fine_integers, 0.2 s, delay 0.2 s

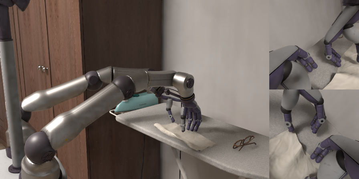R 700 -164 903, -20 -9 -98, 90 37 -22, 45, tips 17 21 137, 25 82 138, 5 82 138, -15 83 134. L 740 -55 912, 1 -42 -91, -84 49 -23, 55, tips 16 -15 137, 26 -87 138, 5 -87 138, -15 -88 134. Camera -211 -1342 1488, 46 85 -26, 88 -48 -1
69998,-16379,90251,-16694,-25020,2850,4525,1651,2058,13664,2530,8231,13757,550,8237,13757,-1465,8293,13385,74012,-5468,91214,13770,-25354,5647,5533,1645,-1535,13683,2573,-8694,13798,550,-8742,13795,-1510,-8804,13421

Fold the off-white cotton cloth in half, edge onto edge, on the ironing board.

69796,-16474,89770,-16634,-24919,3000,4635,1665,2043,13666,2528,8239,13757,550,8382,13884,-1468,8232,13385,74718,-5536,91009,13779,-25351,5667,5554,1681,-1507,13728,2553,-8681,13801,550,-8673,13793,-1487,-8755,13425
